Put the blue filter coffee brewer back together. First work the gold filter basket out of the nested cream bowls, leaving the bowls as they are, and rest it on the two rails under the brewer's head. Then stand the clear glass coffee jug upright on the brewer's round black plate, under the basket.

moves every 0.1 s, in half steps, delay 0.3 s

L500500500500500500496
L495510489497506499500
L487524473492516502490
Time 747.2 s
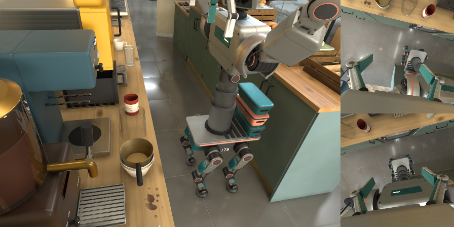C537 R523556538501600499482501598144e530525615 L542558439500600500481500598144e616530429

L475546450486530503500
L463566427479542506492
L455580409475552508500
L447588399472558512491
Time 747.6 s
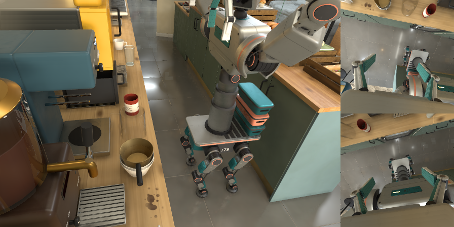C537 R523556539501600499482501598144e530524615 L540560436500600497487502599132e616531428

L446592395471562514500
L446594395471562519491e515596423
L444596396473562522500e521614420
L444596396474562524491e523634420
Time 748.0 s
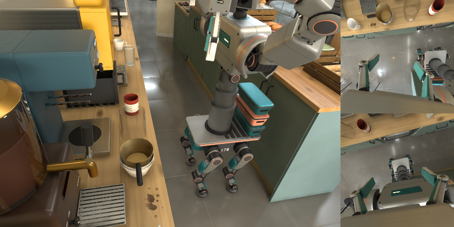C537 R523556538501600499482501598144e530525615 L532573421492598484517517597114e615538420

L444596396478562527500
L445598393478562529491
L452586408484554526500
L462568427488540521500e480684454
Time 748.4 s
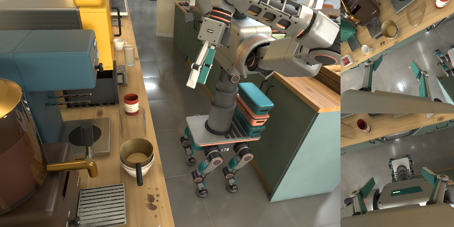C537 R523556538501600499482501598144e530525615 L523590403473593476547535581095e618556407

L465548453490530516500e445684469
L470538466493524513500e431672483
L476540465495522512500
L476550452495526513490
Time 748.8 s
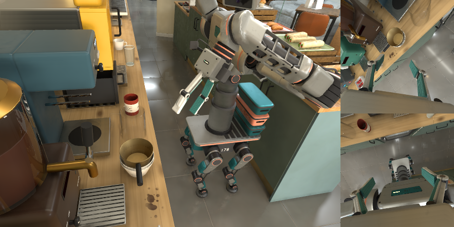C537 R523556538500600499482501598144e530525615 L515604387452586480563549561086e620586396

L467568429495538521500
L453586410495550527481
L446600395498556532500
L445600393501556533492
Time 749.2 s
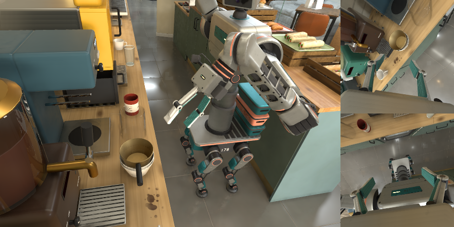C537 R523556538501600499482501598144e530525615 L510611381442581486567556548086e610613394

L447592403504552531500
L454578416504546527497
L462562432504536522500
L471544450504526516500
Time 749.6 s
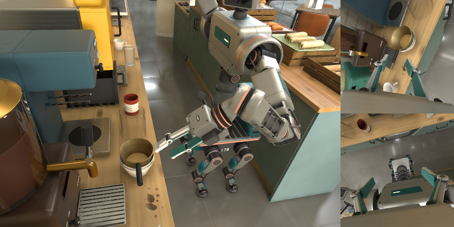C537 R523556538500600499482501598144e530525615 L501627364428569508568568526058e605631398

L483524470501514511500
hold
hold
hold
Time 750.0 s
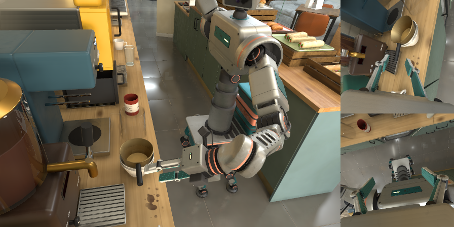C537 R523556538500600499482501598144e530525615 L495637354424560526564575514055e595628398

hold
L479514508500500500495
L459530516500500500489
L436548525e453528517
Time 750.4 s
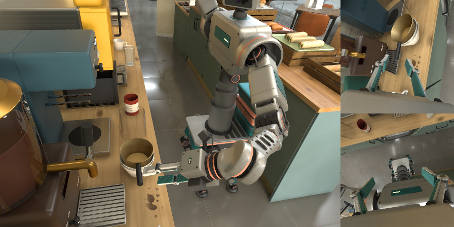C537 R523556538500600499482501598144e530525615 L494638352423558528563577512055e593627398

L428552527500500500486e447530520
L435548526e452524520
L449536519e463516516
L471520510
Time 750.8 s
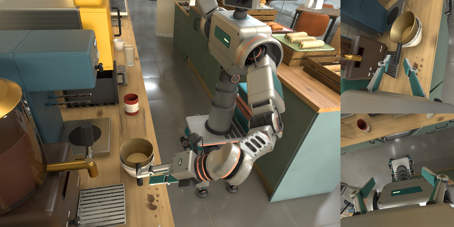C537 R523556538500600499482501598144e530524615 L487644355424558528563577512041e589629400

hold
hold
L500500500500500500460
hold
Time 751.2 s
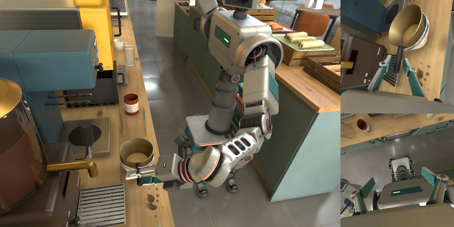C537 R523556538501600499482501598144e530524615 L479650358424558528563577512040e582632402

hold
hold
L500500500
hold
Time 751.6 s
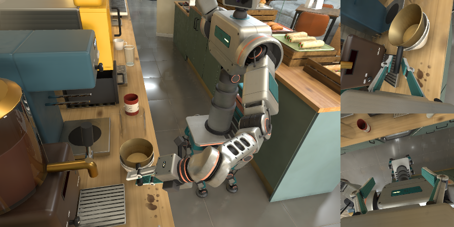C537 R523556538501600499482501598144e530524616 L478650358424558528563577512030e581632403

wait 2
L500478500
L500452500
L500416500
L500394504502498499500
L497380517503492501500
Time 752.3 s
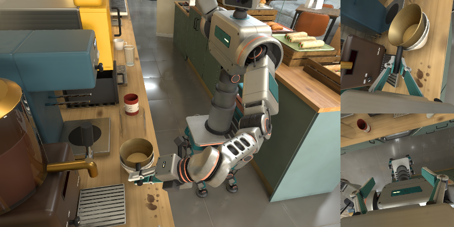C537 R523556538501600499482501598144e530524615 L478650358424558528563577512016e581632403

L495378534503486501500e506486495
L490388561503476501500e513516500
L487402582503468501500e514534506
L484422602503458501500e514546511
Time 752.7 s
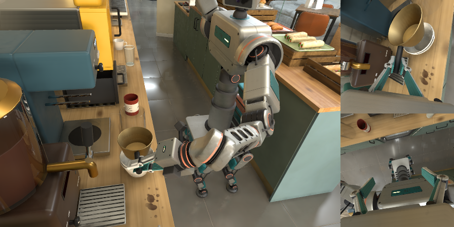C537 R523556538501600499482501598144e530524615 L478634359424559527563576513016e581625400

L485434613504452503500e518538509
L487448618503444501500e528510497
L489456617503440501500e528470484
L494468608503442501500e521448479
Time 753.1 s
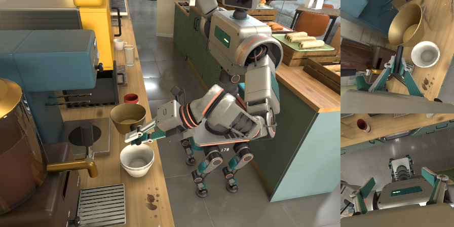C537 R523556538501600500482501598144e530524615 L476616371420559512560576524016e584630401

L495478598504446503500e496434482
L499486583504452503500e484430486
L498490564504464503500e487424487
L502492544504474503500e498422487
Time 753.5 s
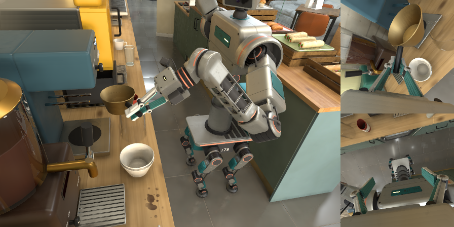C537 R523556538501600500482501598144e530524615 L474608390421559482547577543016e588627399

L501494533503480501500e501420488
L504496525503482501500e501422493
L501498529503482501500e500418496
L502496526503482501500e499416498
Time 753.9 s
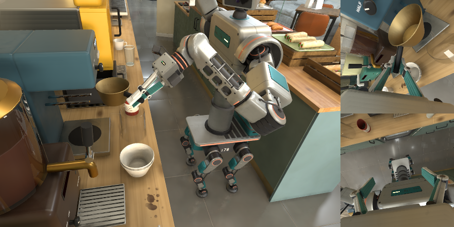C537 R523556538501600500482501598144e530525615 L474607402427558464535577553016e585615397

L503498528503482501500e488416504
Re500502500 L504498530501480502500e485414510
L502498530501480502500e480416514
L504496530500478500500e472414521
